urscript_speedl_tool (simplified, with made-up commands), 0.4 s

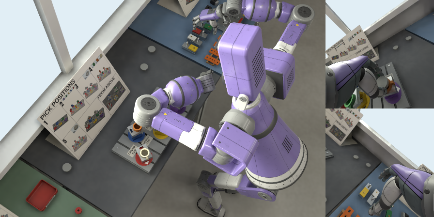R 239 1439 1179, 0 100 0, -93 0 36, 84, tips 15 -3 124, 24 96 125, 7 96 125, -10 40 66. L 113 1493 840, 0 100 1, 94 0 -35, 31, tips 16 -22 124, 25 -68 126, 6 -68 125, -10 -43 55. Base. Camera 1623, 2 89 46, 100 -2 0

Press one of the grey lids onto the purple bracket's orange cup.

right: speedl(in_tool([0.000, 0.000, 0.000, 0.00, 0.00, 0.00]), a=5)
right: rq_move(32)
right: set_thumb([0.000, 0.000, 0.000])
right: set_index([0.000, 0.000, 0.000])
right: set_middle([0.000, 0.000, 0.000])
right: set_ring([0.000, 0.000, 0.000])
left: speedl(in_tool([0.000, -0.002, 0.022, 0.01, 0.01, -0.02]), a=5)
left: rq_move(211)
left: set_thumb([0.000, 0.000, 0.000])
left: set_index([0.001, 0.004, -0.004])
left: set_middle([0.000, 0.000, 0.000])
left: set_ring([0.000, 0.000, 0.000])
set_base([0.000, 0.000, 0.000])
